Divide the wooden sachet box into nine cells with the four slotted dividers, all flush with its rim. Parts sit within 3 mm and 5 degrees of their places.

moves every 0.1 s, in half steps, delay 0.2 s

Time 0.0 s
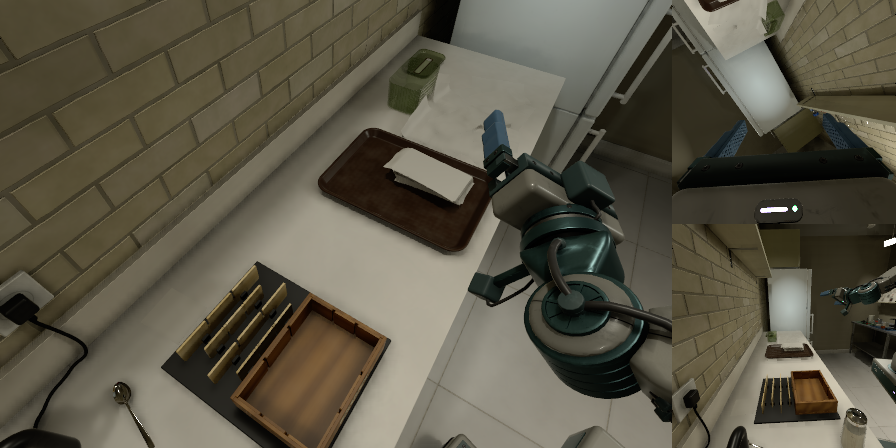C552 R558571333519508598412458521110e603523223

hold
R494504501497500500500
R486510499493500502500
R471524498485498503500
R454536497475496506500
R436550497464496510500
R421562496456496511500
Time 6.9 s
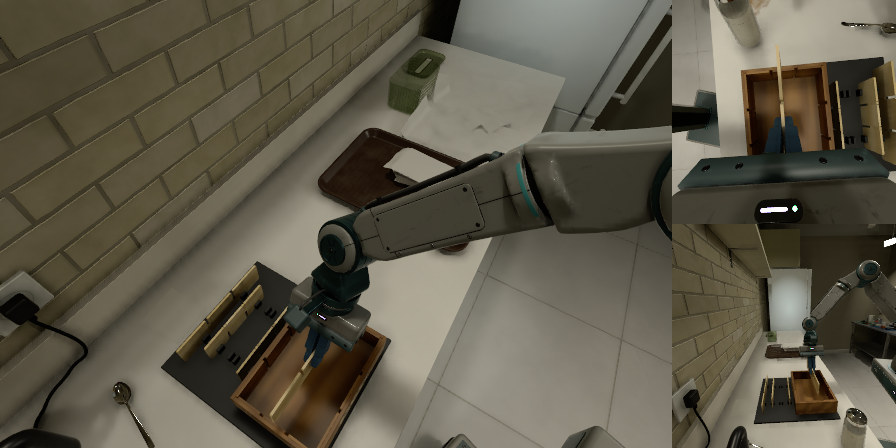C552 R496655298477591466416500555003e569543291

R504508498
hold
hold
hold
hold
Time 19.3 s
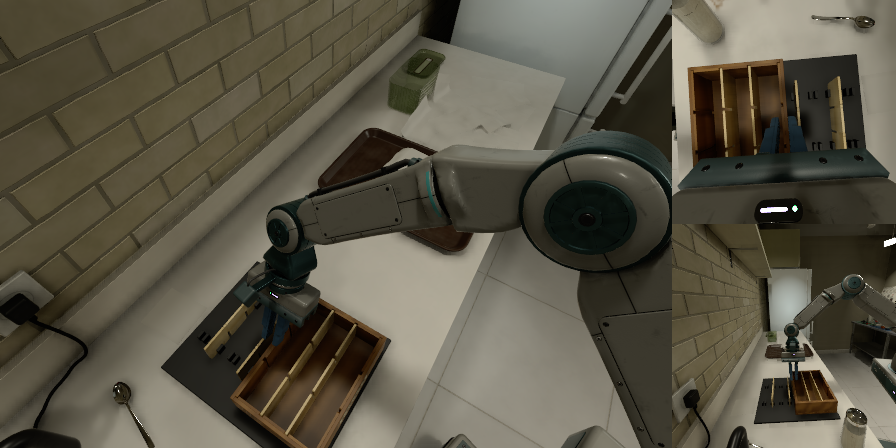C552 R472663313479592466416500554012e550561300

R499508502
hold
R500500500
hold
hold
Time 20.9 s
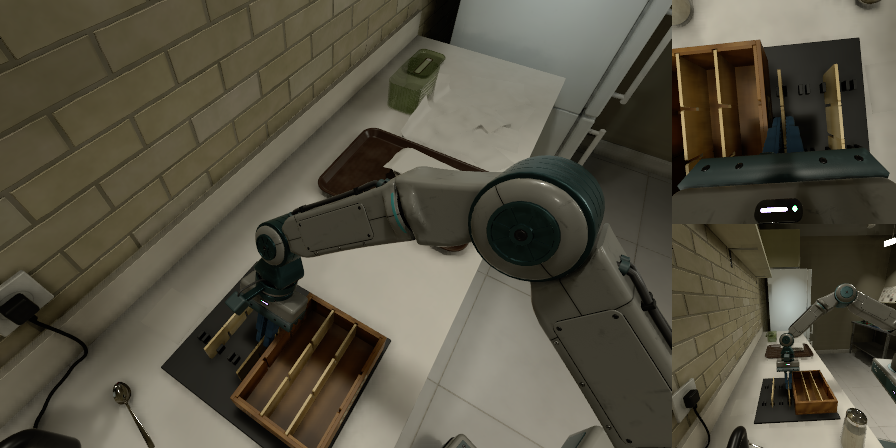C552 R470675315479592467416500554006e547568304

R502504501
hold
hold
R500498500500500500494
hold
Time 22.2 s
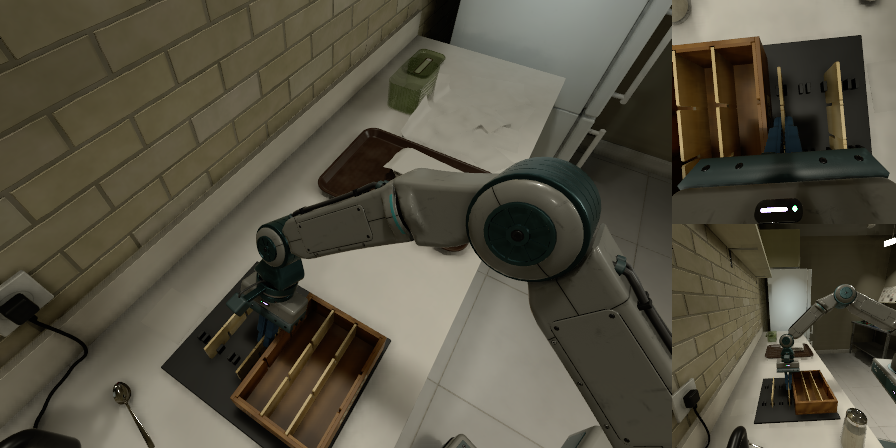C552 R470671315479592468416500554003e548566303

R511422496500518500500
R518450494500530500500
R525476491499544502500
R530492491497554500500
R533498491498560499500
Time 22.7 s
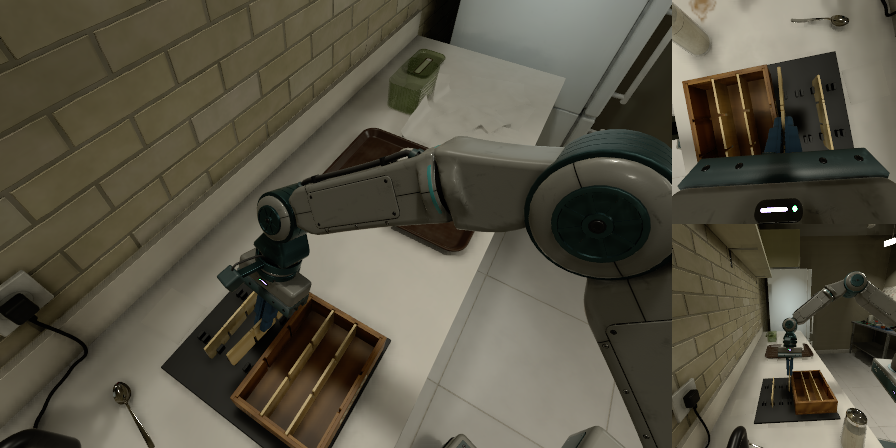C552 R474654314472592473431500572003e556551295

R532500492500562500500
R533500491500560500500
R537500491500560500500
R536500493500560500500
R536500493498560499500
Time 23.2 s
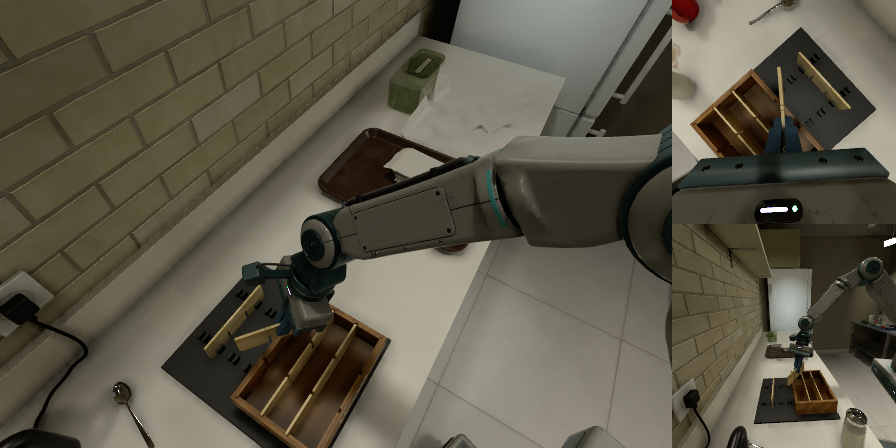C552 R483654311462592493482500598003e561540283

R537500491498562499500
R537500491500560500500
R535500492500554500500
R531502494500548500500
R521506496500536500500
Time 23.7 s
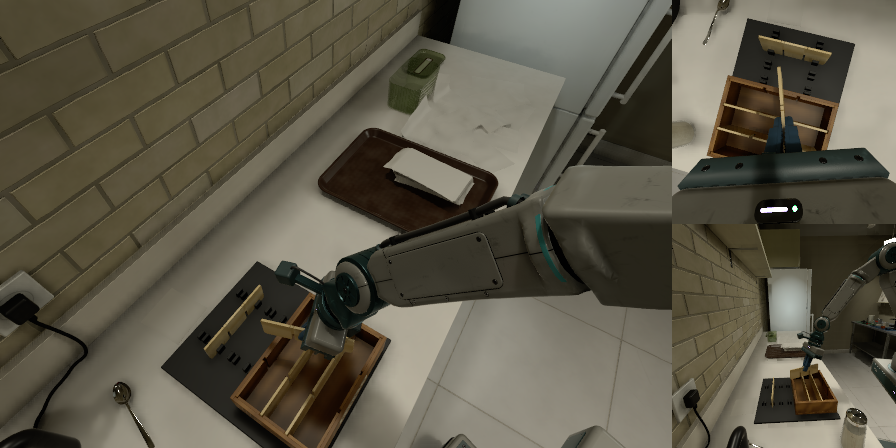C552 R492654309463592512533500594003e561533267

R512510497500522500500
R508510499
R503510500500502497500
hold
R500502500500500500500
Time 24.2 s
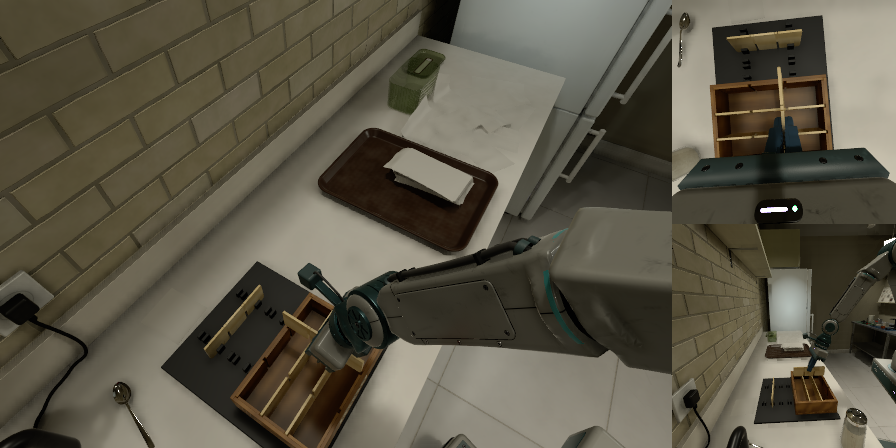C552 R497656309468592521554500584003e557532262

R500500500
hold
hold
hold
hold
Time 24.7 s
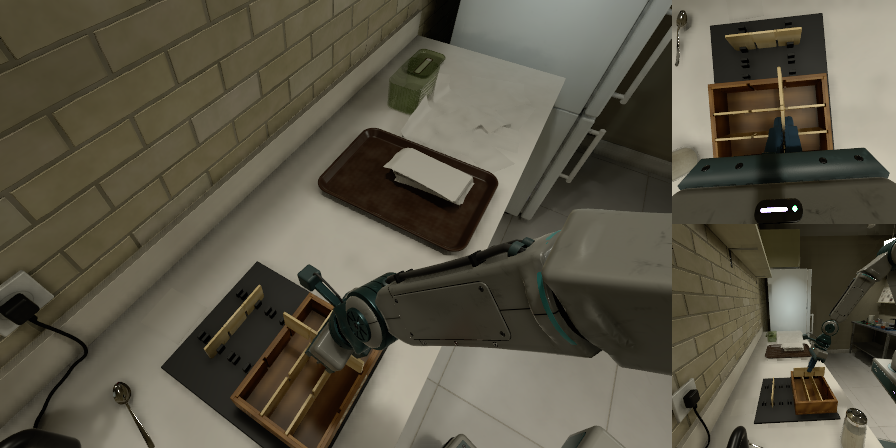C552 R496656309468592521554500584003e557532262

R503508502
R503516505
R502520507
R502518504
R502518501
R501520498
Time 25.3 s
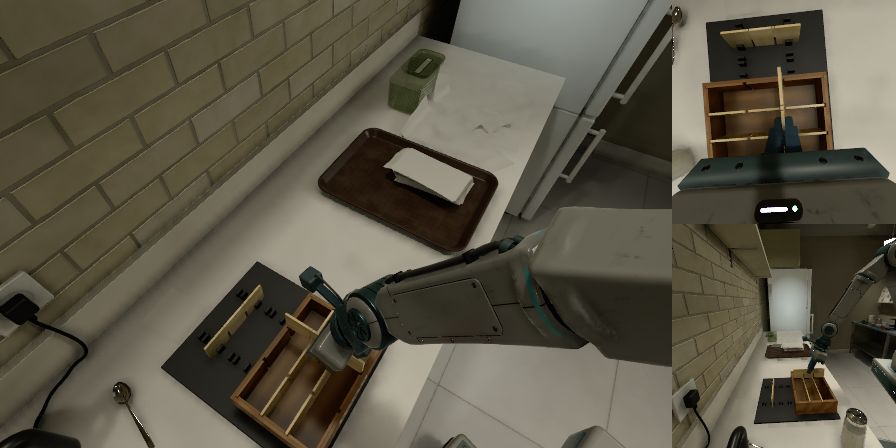C552 R497660310468592521554500584003e556534265

R500528500
R500534500
R500536500
R500536500
R500530500
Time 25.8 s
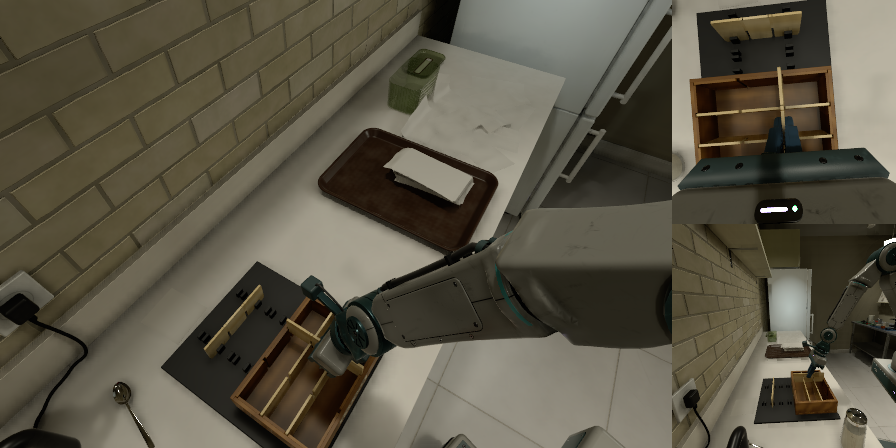C552 R497668310468592521554500584003e553538271

R500522500
R500516500
R500512500
hold
hold
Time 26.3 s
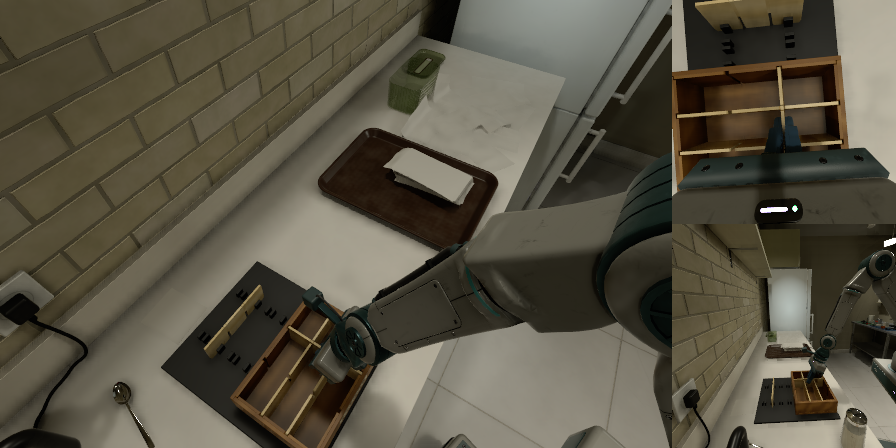C552 R497674310468592521554500584003e550541276

R500504500500500500515
hold
hold
hold
hold
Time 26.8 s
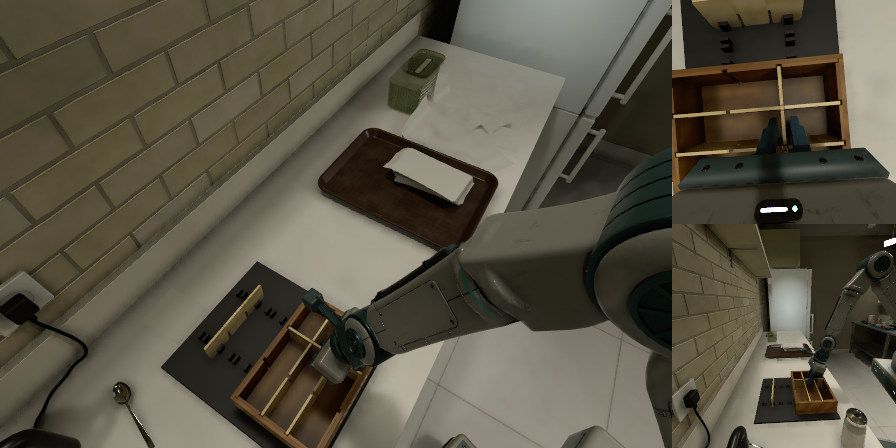C552 R497674310468592521554500584018e550542276

hold
R502478501
R500454500
R494438501500494500500
R486436504500486500500
R473460512500472500500
R456484516500456503500e514514544
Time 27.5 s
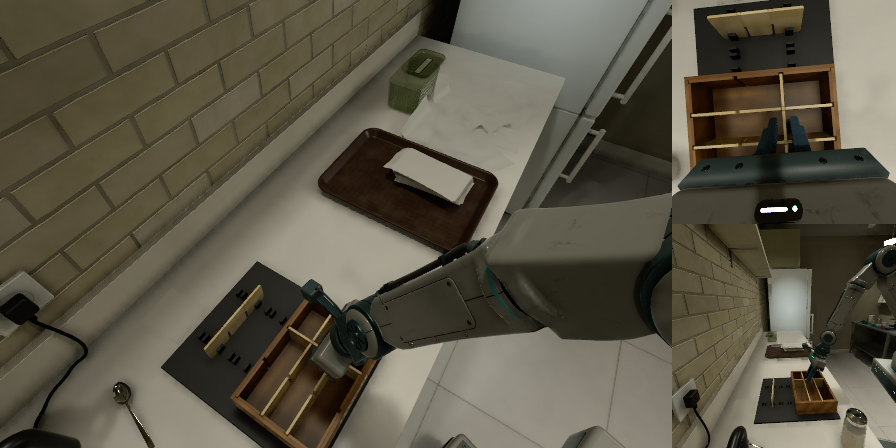C552 R496664310467592520551500586018e556536269

R443498521499444502500e509528566
R437500521500438503500
R438500520500438503500
R438498520500438503500
R438498520499438504500
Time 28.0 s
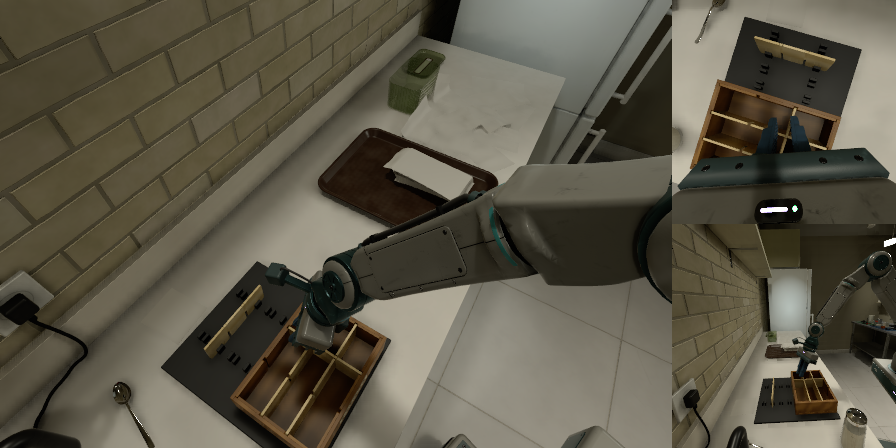C552 R481661315460592499501501600018e558543285

R440500521499438504500
R441500522500438503500
R441500520500438503500
R444500519500438503500
R447502522500440503500
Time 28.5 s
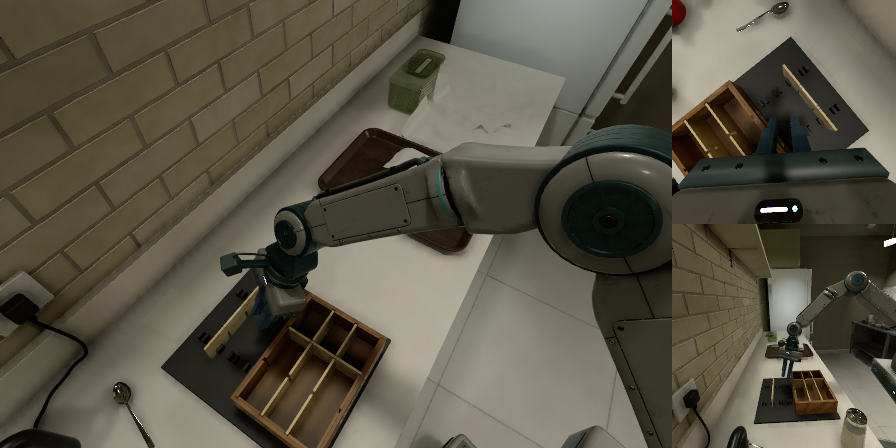C552 R464660321465591476444501583018e552561301

R455508518500452503500
R467516512499466502500
R485518506499482502500
R494518501
R500512500502500501500
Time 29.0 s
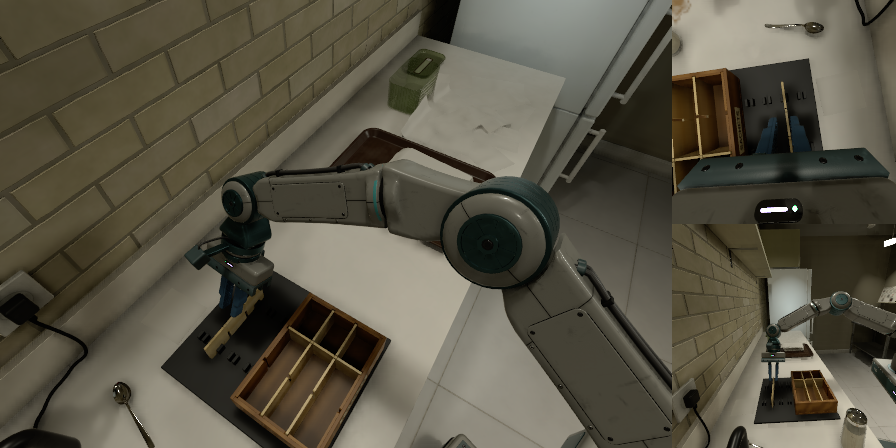C552 R454663325476590463416500554018e541580307

hold
R499500502500500500500
hold
R500500500
hold
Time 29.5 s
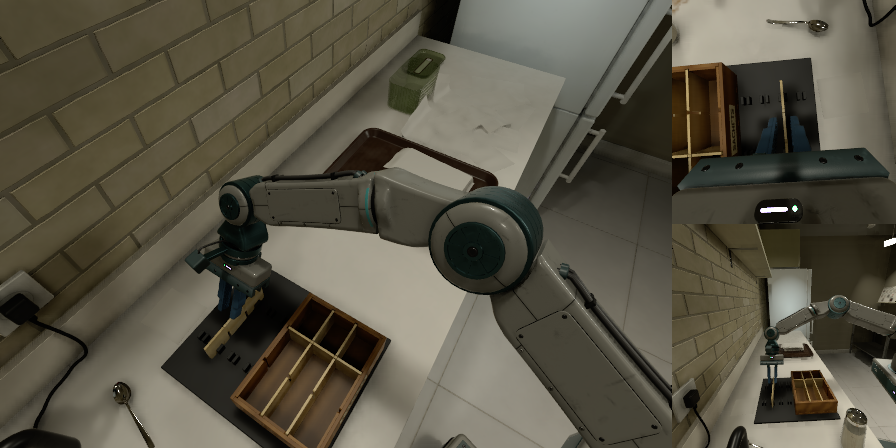C552 R454665325476590463416500554018e540581307

hold
hold
R500510500
R500522500
R502534501
R503540500
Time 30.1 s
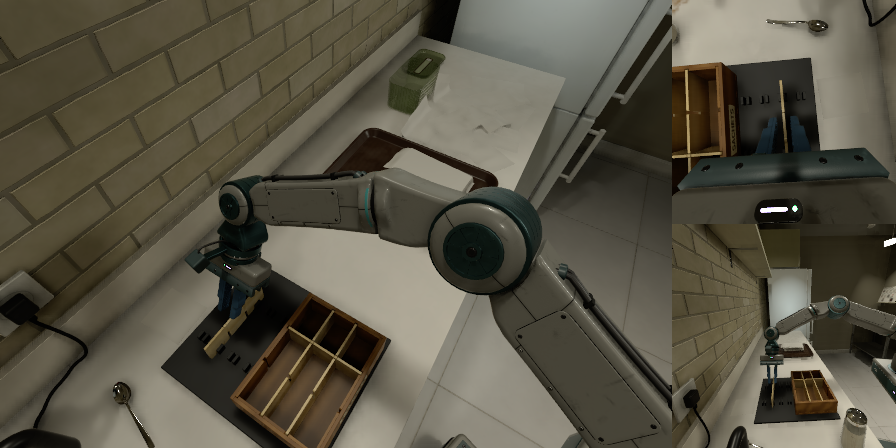C552 R454667325476590463416500554018e540582307

R500538500
R500530500
R500520500
R500510500
hold
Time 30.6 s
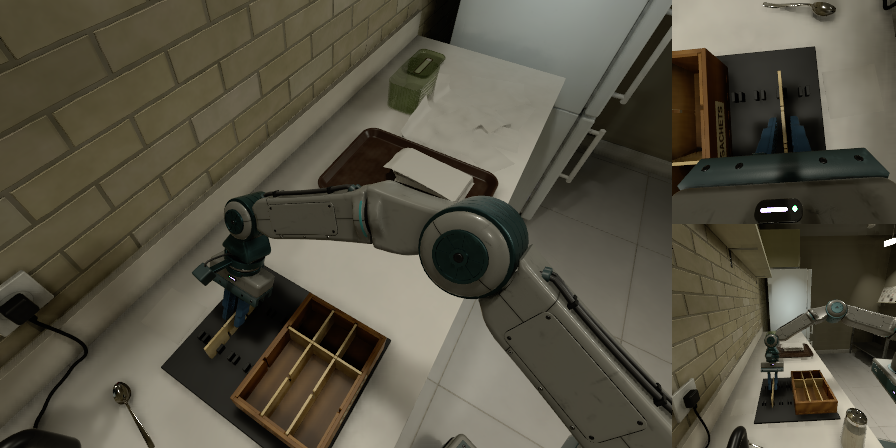C552 R454676325476590463416500554018e539587309

hold
R500500500500500500482
hold
hold
hold
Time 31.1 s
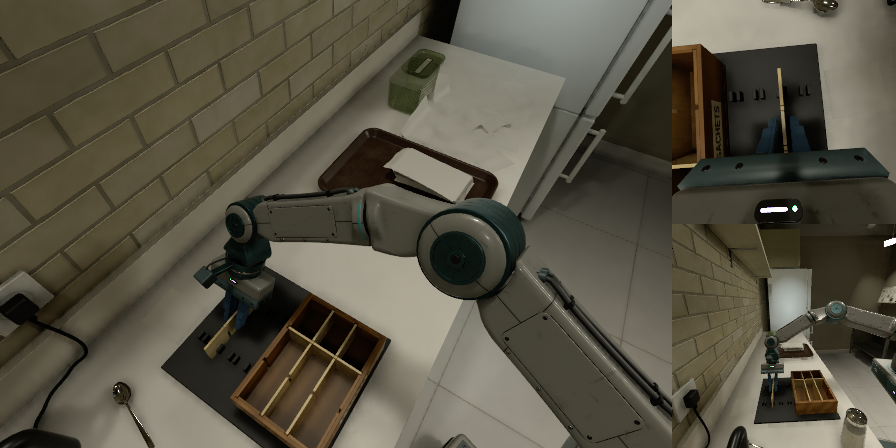C552 R454677325476590463416500554003e539587309

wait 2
R500476500
R501450498
R504422498500502500500
R507408495500506500500
R513420487500518500500
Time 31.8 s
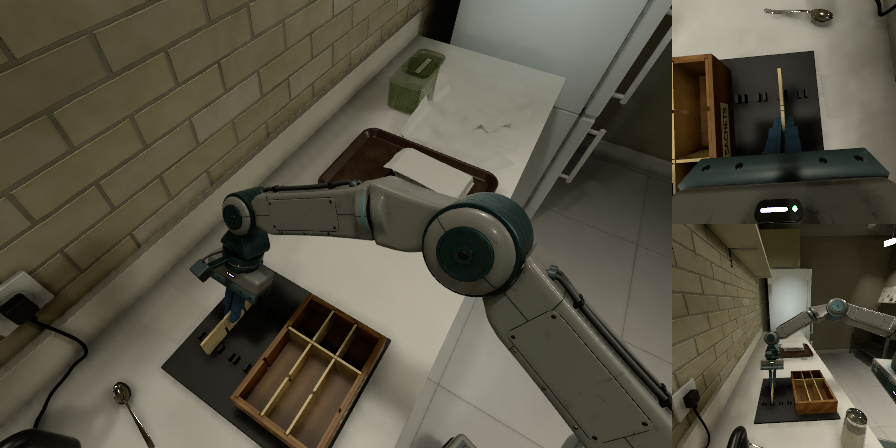C552 R454667325476590463416500555003e541581307

R521448476500532500500
R531476468500544500500
R537492463497554500500
R541498461497560500500
R544500461500560500500
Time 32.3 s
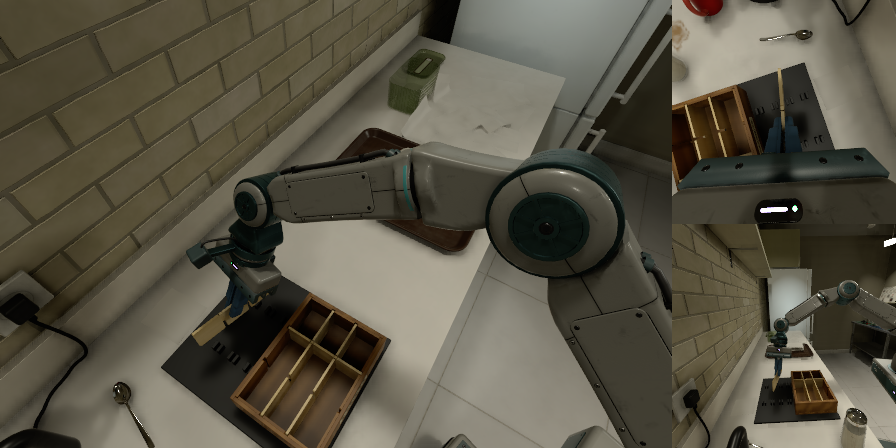C552 R461655318465590473439500580003e552560300

R545500459500560500500
R545500459498560499500
R545500459498560499500
R545500459500560500500
R547500461500562500500
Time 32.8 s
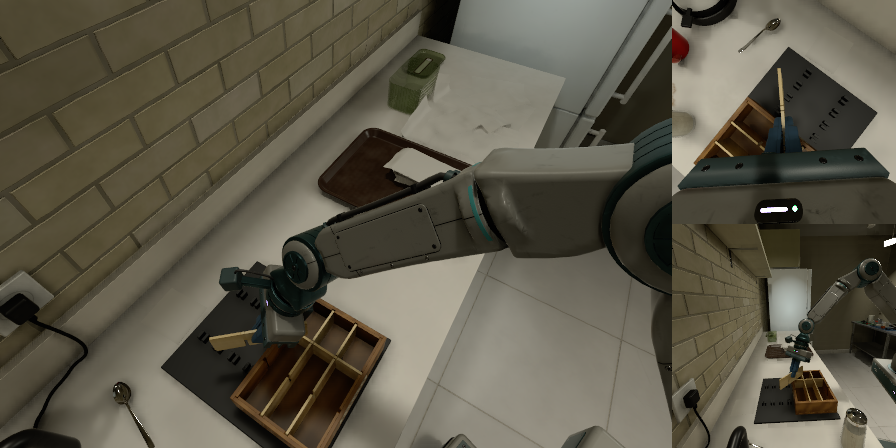C552 R473655307456590497493500600003e558542283

R547502461498560499500
R544502464498554499500
R538502469500548500500
R527506478500536500500
R516510487500522500500
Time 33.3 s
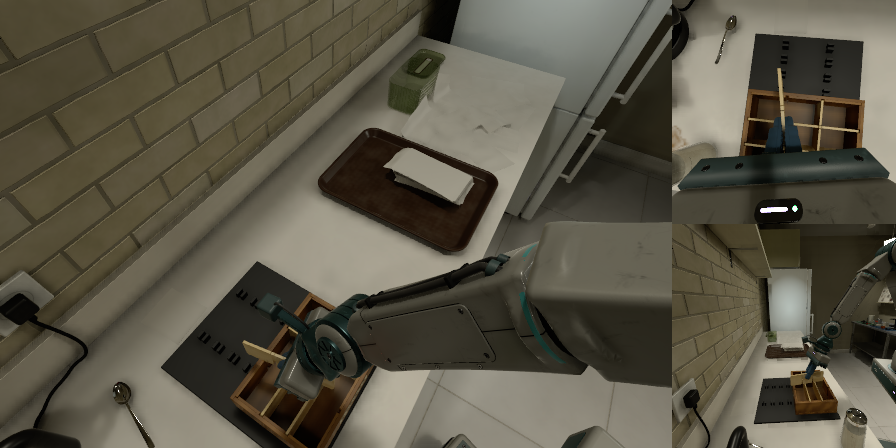C552 R485655297460590520545501589003e555532258

R507510495
R503508500500502497500
R501506498
R500504500500500500500
hold
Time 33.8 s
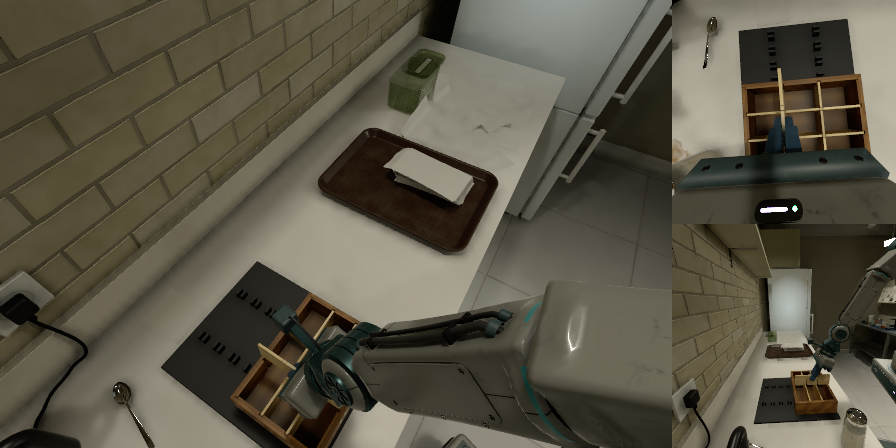C552 R487657295463590524554500584003e552532253

hold
hold
hold
R500506500
R502514501
R502518501
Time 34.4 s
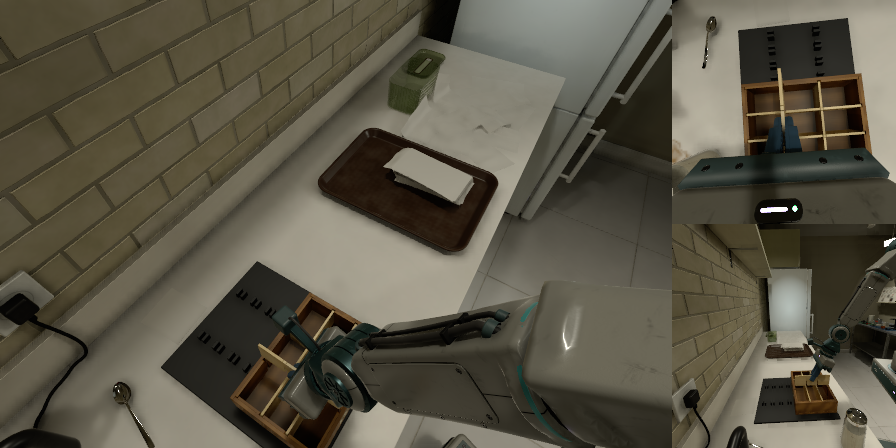C552 R487657295463590524554500584003e552533254

R502518501
R500518500
R500522500
R500528500
R500532500
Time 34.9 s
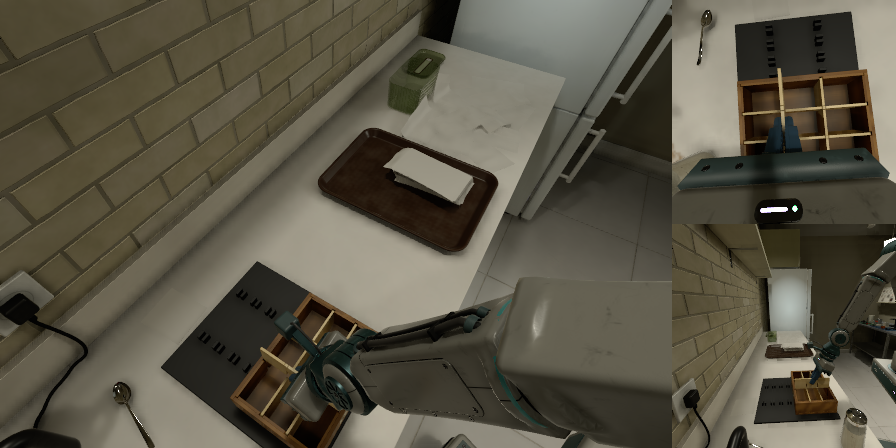C552 R487663295463590524554500584003e549535257

R500536500
R500536500
R500532500
R500524500
R500514500
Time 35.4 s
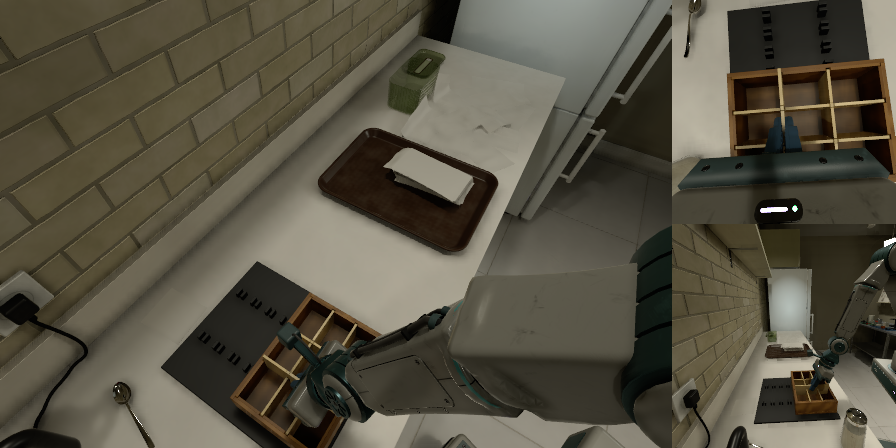C552 R487672295463590524554500584003e544540264

R502510501
hold
hold
R500504500500500500515
hold
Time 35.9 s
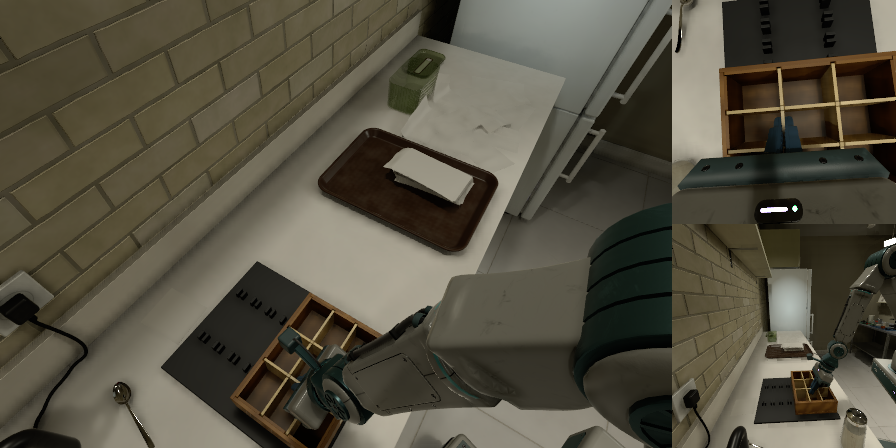C552 R487674295463590523554500584003e543541265

hold
hold
hold
hold
hold
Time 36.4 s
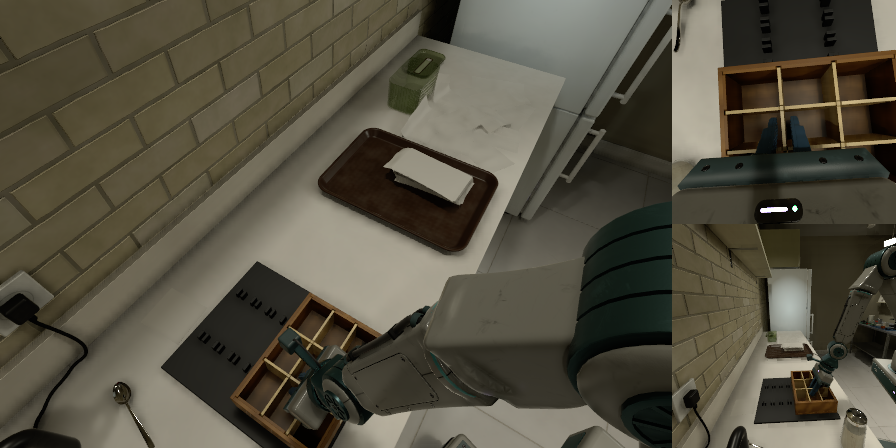C552 R487675295463590523554500584018e542542265

R500482500
R503462500
R508440496
R515424491500500500540
R531416481500500500540
R546418471500500500540
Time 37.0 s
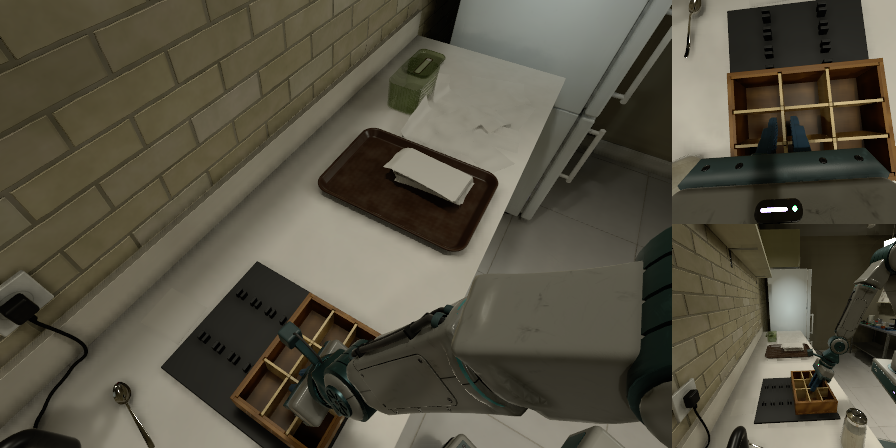C552 R488665295463590523554500584021e550534257

R542436472500500500540
R529460482500500500540
R515480491501500498522
R507492498
hold
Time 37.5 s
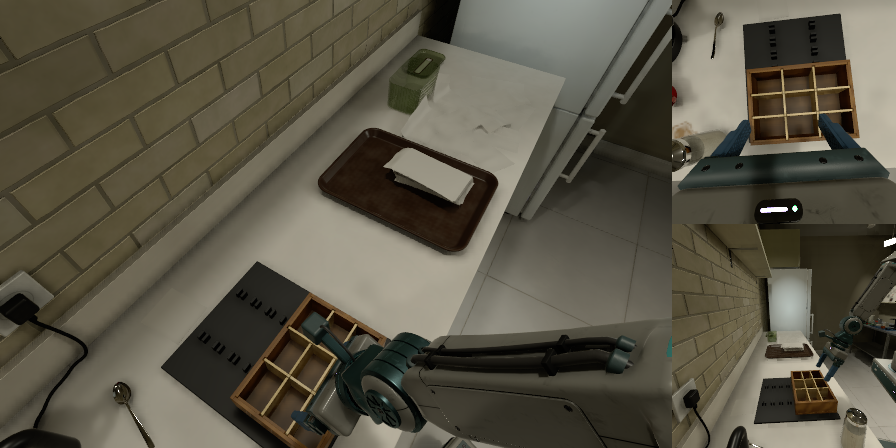C552 R498648289463590524554501584109e566526244

hold
R500500500
hold
hold
hold
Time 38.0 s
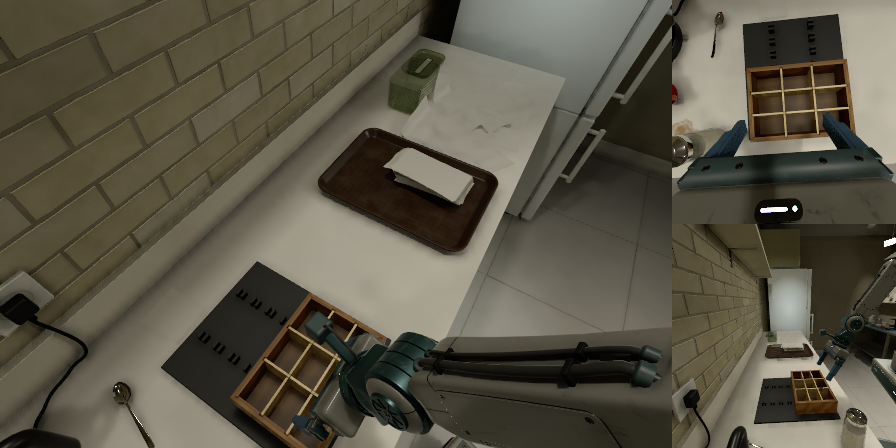C552 R498647289463590524554500584110e566526244

hold
hold
hold
hold
hold
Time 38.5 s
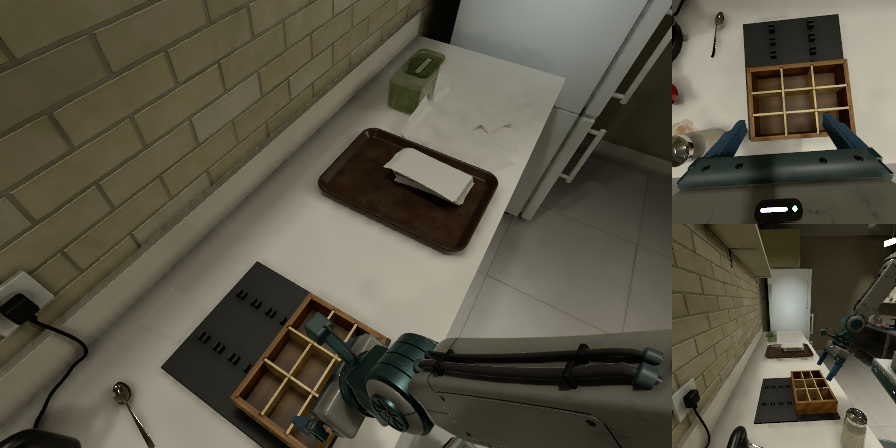C552 R498647289463590524554500584110e566526244

hold
hold
hold
hold
hold
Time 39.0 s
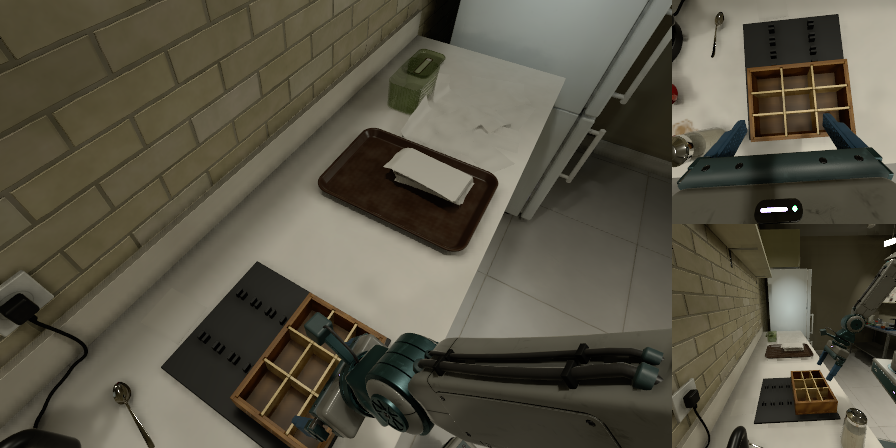C552 R498647289463590524554500584110e566526244

done
